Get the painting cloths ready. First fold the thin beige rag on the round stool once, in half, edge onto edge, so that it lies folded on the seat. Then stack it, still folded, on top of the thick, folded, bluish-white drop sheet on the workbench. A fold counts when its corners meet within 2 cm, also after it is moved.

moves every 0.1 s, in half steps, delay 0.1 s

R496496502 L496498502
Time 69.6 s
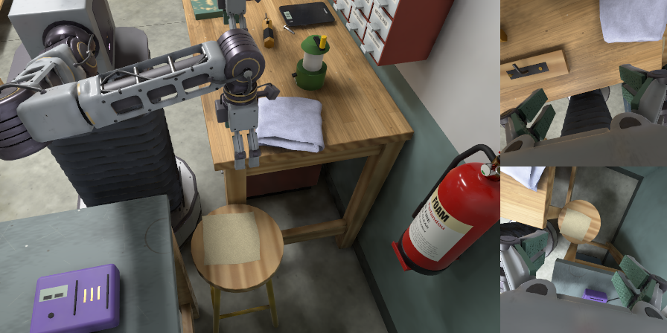C553 R494657384500600500522500402112e397615359 L486666506501600500521500402112e436623593

R495504503
R493516503500500500493
R490540507
R486564509500502500493
R483584510
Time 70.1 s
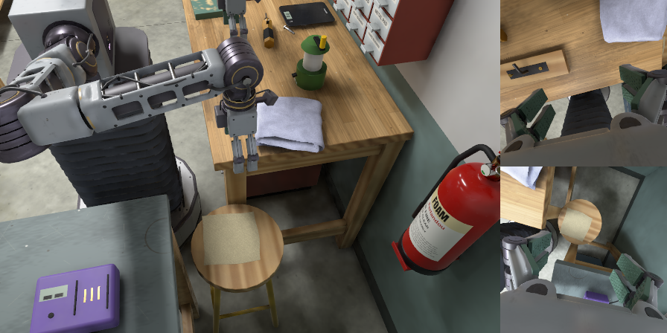C553 R493667385500600501521501402100e396617358 L486666506500600500521500402112e436623593

R480596514499504498493
R480600514e493500499
R480598514500504500493e502502499
R480602514e508508498
R480602514500502500493
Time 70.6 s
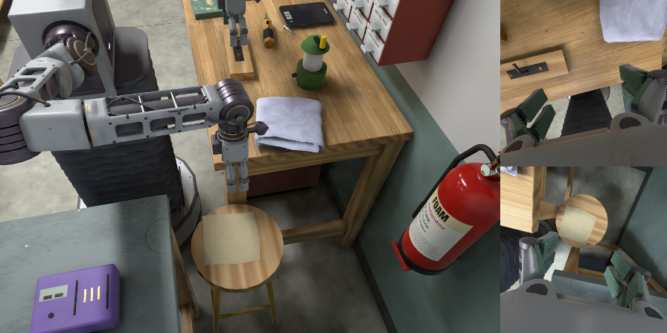C553 R489695388500600500519500402086e394617358 L486666506501600500521500402112e436623593

R482602513499502498500
R485602516499504498494
R494602516
R506600517500502500493
R516602519500504500500
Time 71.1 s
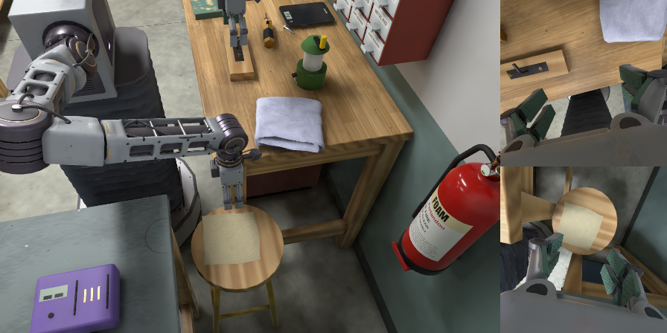C553 R488722392500600500516500401070e400625357 L486666506501600500521500402112e436623593

R522598518500504500497
R521598517
R518600514499502498500 L496496502
R509600509
R503602505
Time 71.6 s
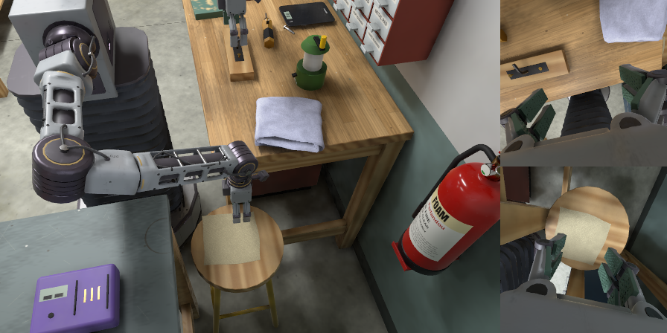C553 R493749395499600500514500401068e409648356 L486666506501600500521500402112e436623593

R500602500
R498604501
R497598499
R498590501
R498572501
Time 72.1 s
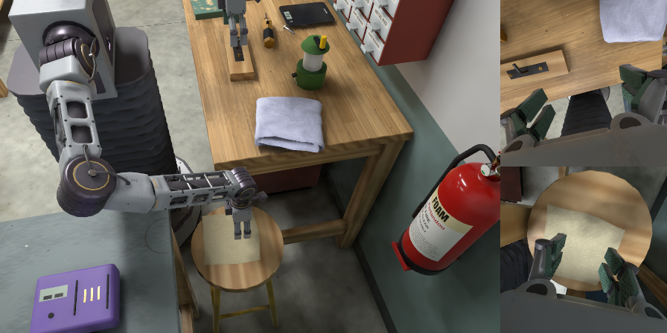C553 R493775395500600501514501401068e412666360 L486666506501600500521500402112e436623593

R496562502
R497546499
R498534501
R498520501
hold
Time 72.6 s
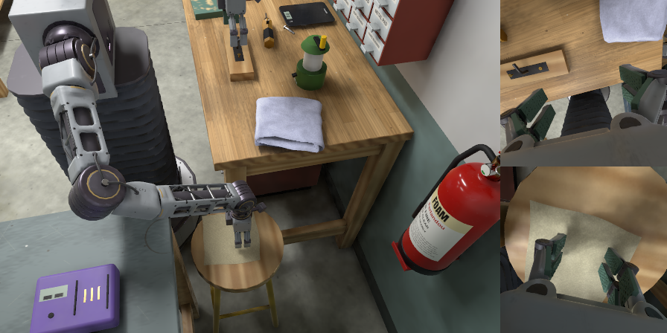C553 R493786395500600500514500401068e413675363 L486666506501600500521500402112e436623593

hold
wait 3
R496494502
R496492502
hold
hold
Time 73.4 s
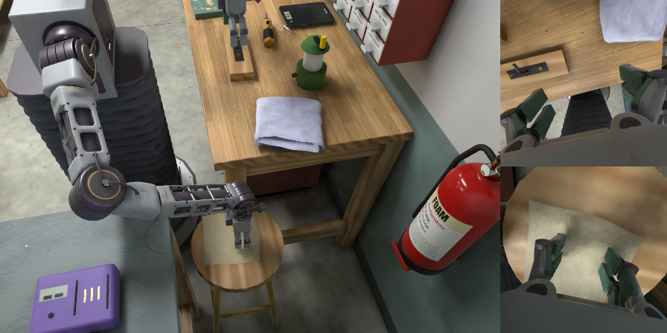C553 R493785395500600500514500401068e413674362 L486666506501600500521500402112e436623593

hold
R497498504
R498500505
R497502508
R496504506
R497508504
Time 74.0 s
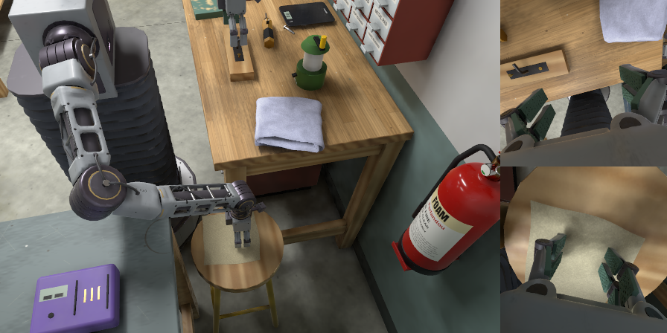C553 R493787396500600500514500401068e413676363 L486666506501600500521500402112e436623593

R498510501
R498508501
R498508501
R498496501
hold
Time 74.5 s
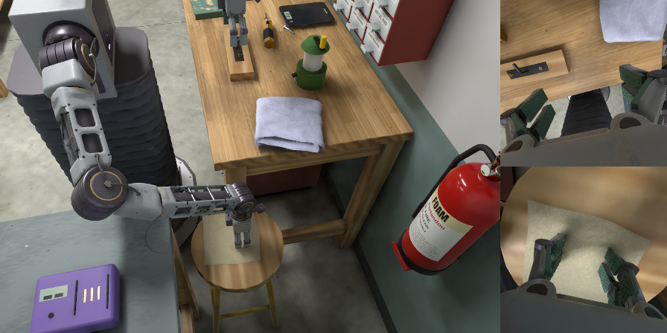C553 R493788396500600500514500401068e413677364 L486666506501600500521500402112e436623593

hold
hold
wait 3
R498498501
R498500501500500500490
R496502500
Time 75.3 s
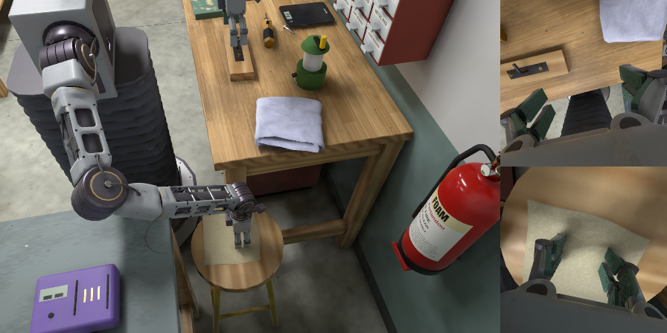C553 R493788396500600500514500401067e413677364 L486666506501600500521500402112e436623593

R496502500498500501490
R493504499498500501490
R493504499498500501490
R490504498498500501490
R491504500498500501490
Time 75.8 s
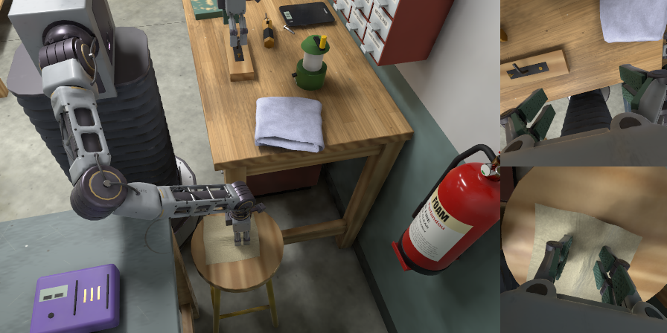C553 R492788396501600500514500401044e413676363 L486666506501600500521500402112e436623593

R492502497498500501490
R492502497498500501490
R492502497498500501490
R493502499498500501490
R493502499498500501490
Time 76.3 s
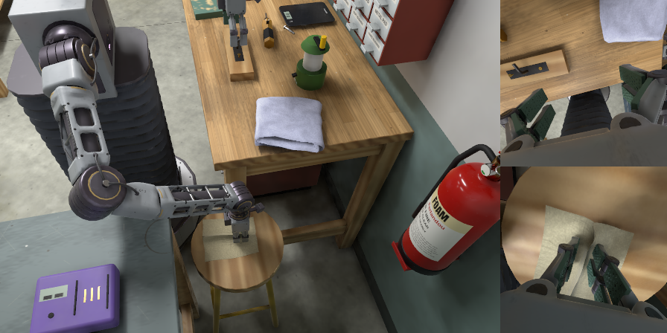C553 R492788396501600500514500401021e413676363 L486666506501600500521500402112e436623593

R493502499498500501490
R493500499500500500492
R496500500501500502494
hold
hold
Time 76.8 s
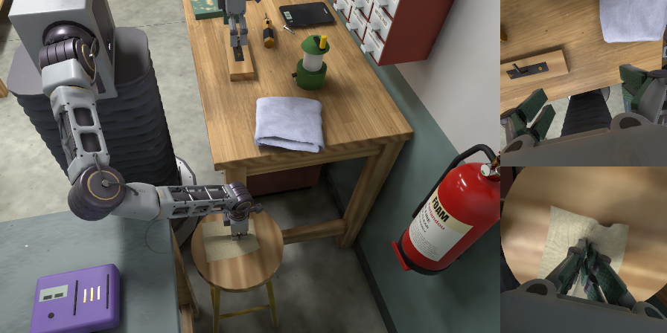C553 R491788396500600500514500401005e413675363 L486666506501600500521500402112e436623593

hold
R496486502
R497472504
R501450506
R501432513500500500495
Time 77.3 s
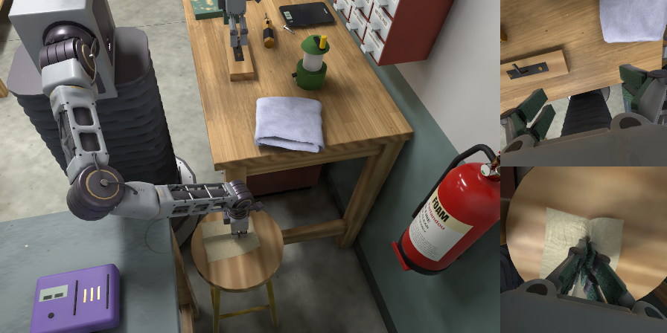C553 R491783397500600500514500401003e412672362 L486666506500600500521500402112e436623593

R504420518502500499500
R505428515504500500500
R507460488510500502500
R509498458512500503500
R509526438512502503500
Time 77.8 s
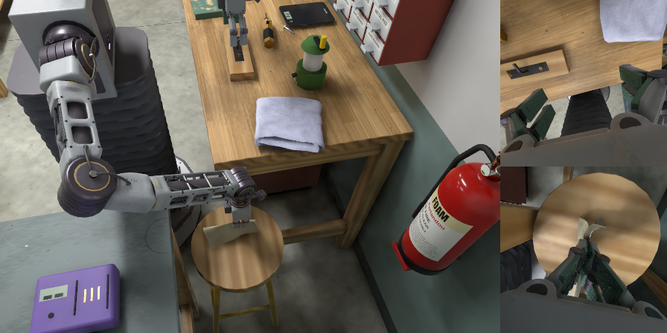C553 R493772393499600507514507401002e411664359 L486666506501600500521500402112e436623593

R507536439512504501500
R504540438509506500500
R504542438507508501500
R505540440505512502500
R507536444505512502500
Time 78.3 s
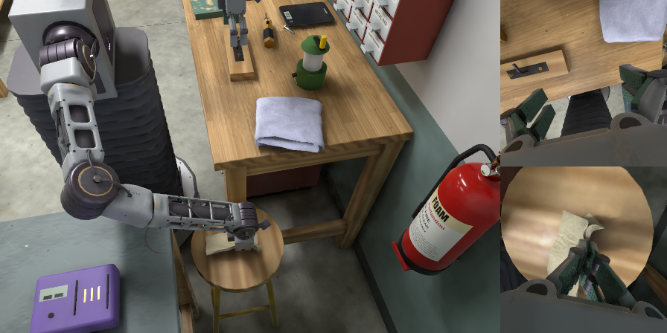C553 R495783377498599515506515401002e412670361 L486666506501600500521500402112e436623593

R505526454503510501500
R503514468500508500500
R500502482
R499498494498502501518
R498498496498500501500
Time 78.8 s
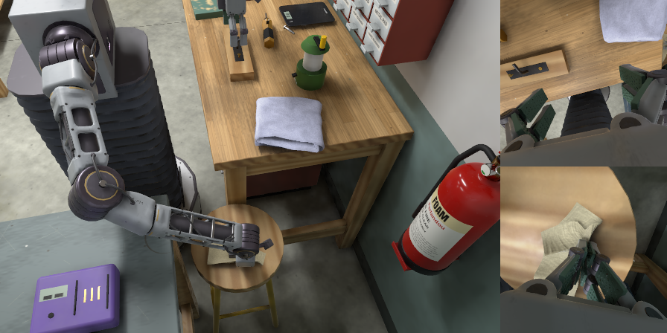C553 R496786371498599516502516401005e412675362 L486666506501600500521500402112e436623593

R496498497500500500537
R497498499
R499496498
R499498498
hold
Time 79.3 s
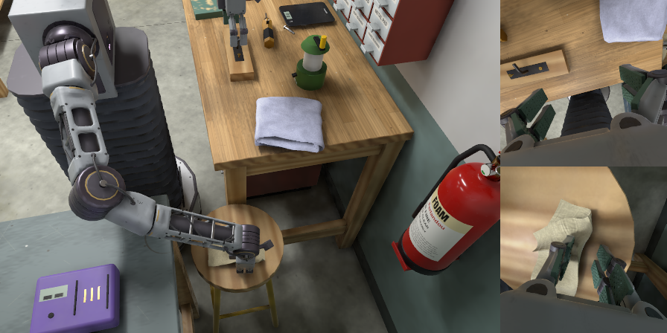C553 R497787370498599516502516401041e412675363 L486666506501600500521500402112e436623593

hold
R499498503500500500486
R502496504500500500472
R504496503
R500494500500500500473
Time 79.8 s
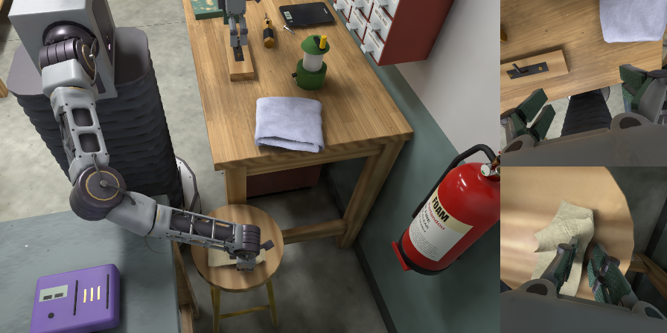C553 R497787370498599516502516401011e413676363 L486666506500600500521500402112e436623593

hold
R496494497
hold
R498498496
hold
